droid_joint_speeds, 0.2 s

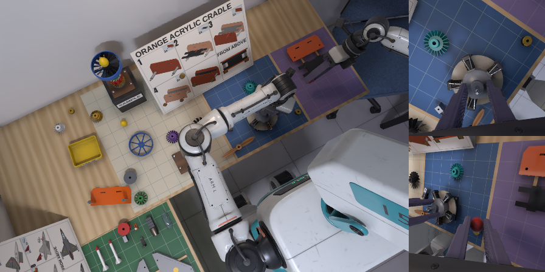R joints 89 74 -97 104 -65 69 -158, 419 -273 126, -1 50 -87, 1 -87 -50, 25. L joints 83 -1 -94 86 84 -86 38, 392 -78 75, 0 0 -100, -76 -65 0, 38. Torso joints 372. Base. Camera 228 259 1124, 17 -9 -98, -45 -89 0

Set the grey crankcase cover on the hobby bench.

[0.00, 0.00, 0.00, 0.00, 0.00, 0.00, 0.00, 1.00, -0.01, 0.00, -0.01, -0.01, -0.01, 0.01, 0.00, 0.71, 0.000, 0.000, 0.000, 0.00]
